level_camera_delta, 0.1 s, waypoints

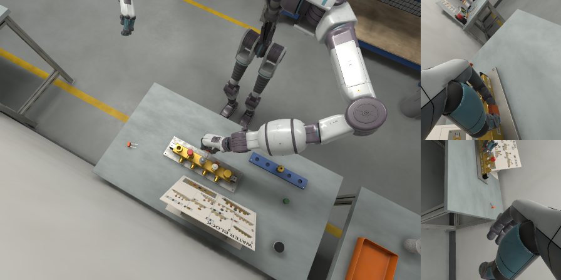R -422 952 901, -47 87 -17, 35 1 -94, 48, tips 22 24 153, 30 92 155, 6 92 154. L 11 1130 298, -17 96 -20, 91 7 -41, 7, tips 23 -39 153, 26 -77 155, 9 -56 79. Camera 1219, 2 95 30, 100 -2 0

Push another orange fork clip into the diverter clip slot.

R501500500t500500500i500500500 L499500497500500500493t505472490i502527489m500500500
